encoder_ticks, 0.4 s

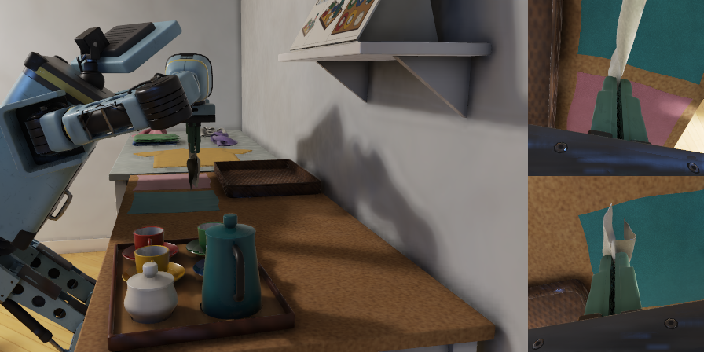R joints 140 40 -81 117 -71 101 -10, 427 -151 172, 0 0 -100, -100 0 0, 2. L joints 139 20 -80 107 107 -100 -1, 430 40 174, 0 0 -100, -100 0 0, 2. Torso joints 282. Base. Camera 342 -1555 378, 19 96 -20, 98 -19 0
3642,2500,1121,3382,1243,3192,1937,2,3631,2281,1133,3265,3266,913,2034,2,282,0,0,2048

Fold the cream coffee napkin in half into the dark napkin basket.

3641,2500,1121,3381,1243,3192,1936,2,3630,2281,1133,3263,3266,913,2033,3,282,4,58,2047
